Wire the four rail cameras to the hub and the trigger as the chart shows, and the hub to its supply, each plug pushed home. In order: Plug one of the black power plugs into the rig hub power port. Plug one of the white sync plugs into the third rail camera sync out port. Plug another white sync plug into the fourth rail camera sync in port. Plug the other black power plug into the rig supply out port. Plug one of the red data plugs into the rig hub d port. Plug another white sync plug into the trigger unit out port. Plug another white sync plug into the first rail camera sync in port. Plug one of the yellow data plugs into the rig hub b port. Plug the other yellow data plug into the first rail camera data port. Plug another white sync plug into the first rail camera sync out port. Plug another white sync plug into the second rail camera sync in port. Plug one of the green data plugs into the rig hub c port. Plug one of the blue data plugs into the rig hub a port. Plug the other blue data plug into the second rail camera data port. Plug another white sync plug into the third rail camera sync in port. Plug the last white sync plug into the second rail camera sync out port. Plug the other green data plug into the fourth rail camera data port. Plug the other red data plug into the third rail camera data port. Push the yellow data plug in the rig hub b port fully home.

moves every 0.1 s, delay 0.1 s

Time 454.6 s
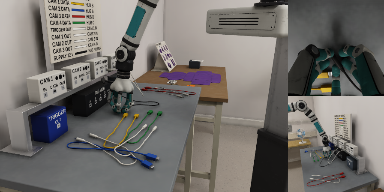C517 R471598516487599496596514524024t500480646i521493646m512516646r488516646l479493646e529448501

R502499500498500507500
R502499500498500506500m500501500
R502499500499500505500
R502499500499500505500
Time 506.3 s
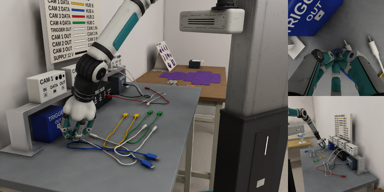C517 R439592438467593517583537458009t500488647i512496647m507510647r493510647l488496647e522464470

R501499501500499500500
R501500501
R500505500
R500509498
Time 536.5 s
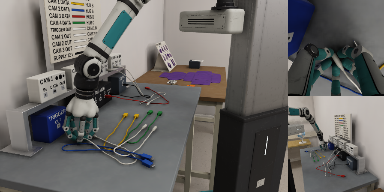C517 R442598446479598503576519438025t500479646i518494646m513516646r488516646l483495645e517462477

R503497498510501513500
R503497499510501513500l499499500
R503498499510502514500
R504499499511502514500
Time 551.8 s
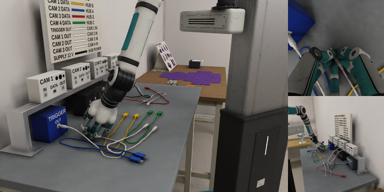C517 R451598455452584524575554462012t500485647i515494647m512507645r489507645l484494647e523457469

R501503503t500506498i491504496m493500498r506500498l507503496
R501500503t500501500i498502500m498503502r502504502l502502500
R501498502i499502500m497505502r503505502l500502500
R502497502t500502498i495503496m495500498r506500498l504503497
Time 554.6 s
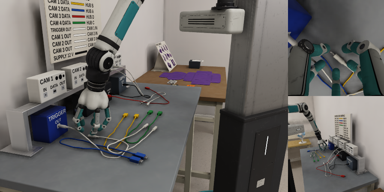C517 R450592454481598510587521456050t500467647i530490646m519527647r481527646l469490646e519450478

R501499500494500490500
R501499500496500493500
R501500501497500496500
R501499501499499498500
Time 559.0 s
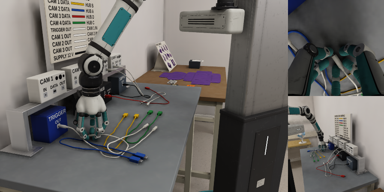C517 R451598452495600501598505480030t500477646i523492646m513517646r486519646l478493646e516459481

Rt500501500m499499500
hold
hold
R502499501500500502500
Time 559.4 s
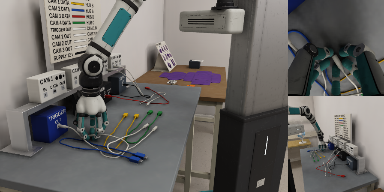C517 R452598451495600501598505480028t500478646i522493645m513517645r487518646l480494646e516459481

R502498501501500505500l499500500
R503498501503500510500
R503497500503500514500m500501500
R503497499503500513500
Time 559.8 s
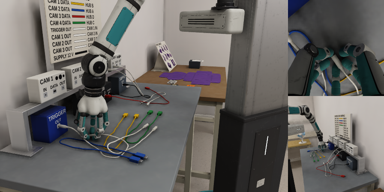C517 R452598452487599503597513480027t500478646i522493645m512516646r487518645l479494646e517456480

R502498499502500510500t500499500
R502498500502500508500
R503497500501500508500i501500500
R503498501502500509500r500501500
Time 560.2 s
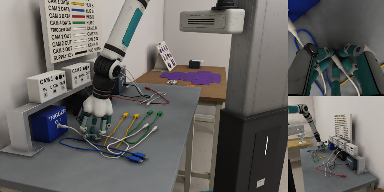C517 R452597451472596506594529481028t500478646i522493645m513517646r487518646l479494646e519452476

R503499501502500509500
R503500501502500508500
R503499501502500508500
R504499501502500510500
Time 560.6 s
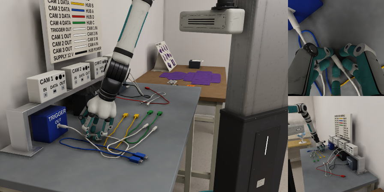C517 R453597451460591508590541482029t500477646i523493645m513517646r487518646l479494646e521451473

R504499500502500513500
R504499500503500515500
R503499500503500516500
R502499500502500512500
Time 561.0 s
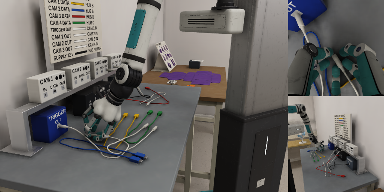C517 R453597451445583511581556484028t500477646i523493646m513517646r487518645l479494646e524452469

R501499500501500506500
hold
hold
hold
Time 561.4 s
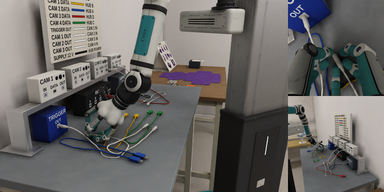C517 R454596451436576513575565485028t500477646i523493646m513517646r487518645l479494646e525454467

hold
R500500502
R500500503
hold
Rr500501501
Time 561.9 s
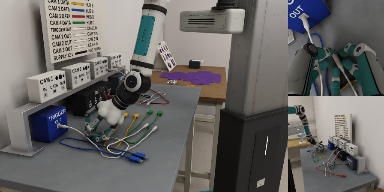C517 R453596451436576513575565485028t500477646i523493646m513517645r487517645l479494646e525454467

hold
hold
hold
hold
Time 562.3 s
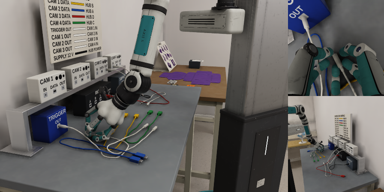C517 R453596451436576513575565485028t500477646i523493646m512517645r487517645l479494646e525454467

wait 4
R502499501t500503499i496501499m498497499r502498499l504501499
R503498501t500504499i494501498m497496498r503497498l505501498
R503497500t500505498i493502497m496495497r504496497l506502497
R503495501m496496498r504496498
R502492501t500503499i497501499m496497498l503501499
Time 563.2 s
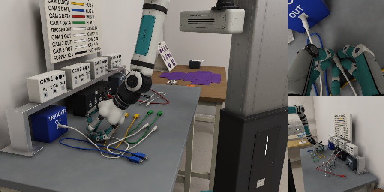C517 R454596451436576513575565485022t500481645i518494644m512514644r488515644l483495644e525454467

R501489502
R500488502t500501500
R501490502
R500493501
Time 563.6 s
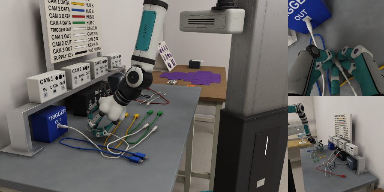C517 R455592451436576513575565485018t500484644i515495643m511512644r488513644l486496643e526450467

hold
hold
R501499501
hold
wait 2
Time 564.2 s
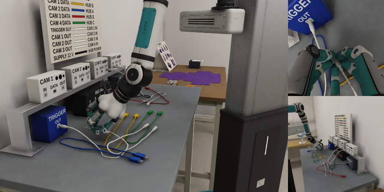C517 R455591451436576513575565485018t500484644i515495643m511512644r488513644l486496643e526449467

R501499501
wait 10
R497482499499501500500
R493464495t500501499i498501498m495497497r505497497l502500498
R486453490499502500500t500503498i495502497m494495496r506495496l505501497
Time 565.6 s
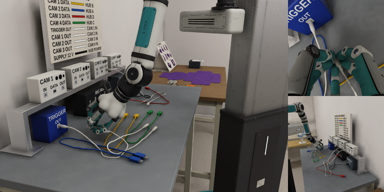C517 R454588451436576513574565485018t500484644i515495643m511512644r488513644l486496643e526447467

R481452487498502500500m494495496
R474452485496503500500t500503499i496501498m493495496r507495496l504501498
R469457487496503500500i497501499l503501499
R465470494497502500500m493496497
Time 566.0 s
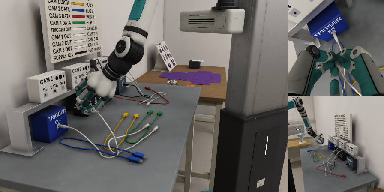C517 R446568445437576512574564480013t500486642i511496641m511510643r489510643l489496641e529434470

R464484502498501500500
R470493506
R480496507
R489498505
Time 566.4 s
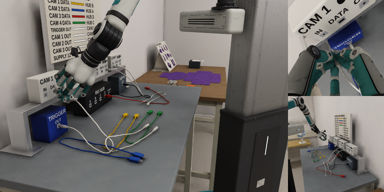C517 R431560444437577511574563476013t500486642i511496641m511510643r489510643l490496641e526434474

R494498503499500501500
R498499502m493495496
hold
hold
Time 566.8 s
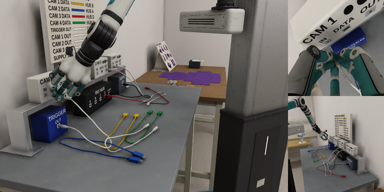C517 R428560445437577511573564476013t500486642i510496641m511509643r489510643l490496641e525435475

hold
R498499502500501501500
R496499503501501502500l502502499
R495500503r506497497
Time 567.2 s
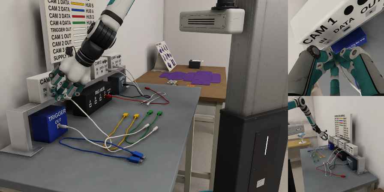C517 R427560446436576511573564475013t500486642i510496641m511509643r489510643l490496641e525435475

R496500503500501501500
R496499503
R497498502m493496496
hold
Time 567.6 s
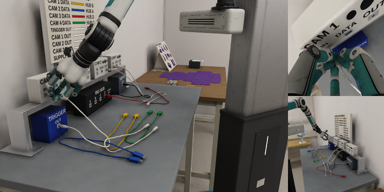C517 R425560446435575512571566475013t500486642i510496641m511509643r489510643l490496641e524437475

hold
R503499501500501501500
R505499501
R503499501500501501500
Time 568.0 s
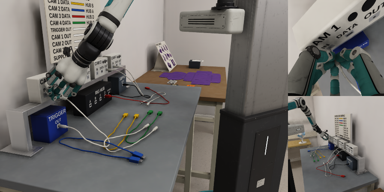C517 R424560446435575513571566475013t500486642i510496641m511509643r489510643l490496641e524437475

R499499502
R497499503
R497499503
hold
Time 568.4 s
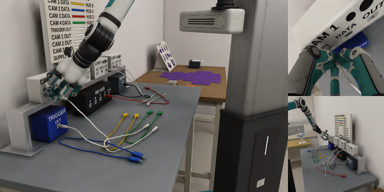C517 R424560447434574514570566474013t500486642i510496641m511509643r489510643l490496641e524437475

hold
hold
R500499502t500502499r507496496l503501498
R499500502500500501500
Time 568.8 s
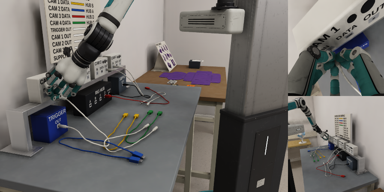C517 R424560447434574514570566474013t500487642i510496641m511509643r489510643l490496641e524438475

R498500502501500502500
R498499502i498501499
R497499502500500502500
R496499503
